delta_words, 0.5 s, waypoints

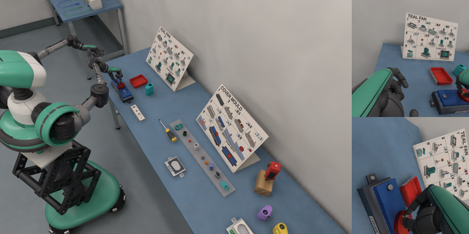R -382 1156 1261, 34 89 -30, 61 3 80, 0, tips 16 36 125, 16 58 125, 7 44 70, -10 41 62, -22 39 56. L -542 1096 1427, 48 68 -55, -76 0 -65, 30, tips 16 -16 107, 16 -78 108, 6 -43 74, -10 -40 66, -22 -39 59. Base. Camera 1237, 1 77 63, 100 -1 0

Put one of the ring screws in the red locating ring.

R left 1 away 1 tipaway 0t500501500i500498500m500500500r500500500l500500500 L right 0 open 1t500500500i500500500m500500500r500500499l500500500 B500500500
